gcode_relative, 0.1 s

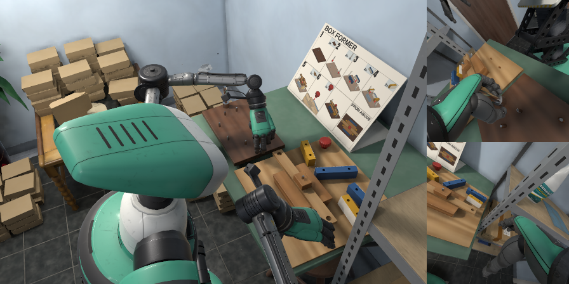R 381 -104 1006, 0 0 -100, 100 0 0, 96, tips 15 -12 123, 21 106 124, 4 106 125, -13 107 122, -28 104 102. L 420 350 845, 0 1 -100, 2 100 1, 32, tips 15 -23 125, 23 -70 126, 7 -70 126, -10 -40 66, -21 -39 59. Base. Camera 165 -477 1743, 9 70 -71, 98 -20 -8

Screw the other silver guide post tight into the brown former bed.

T2 G91 G1 X0.0 Y0.0 Z0.0 A0.1 B0.3 C12.1 S31.8
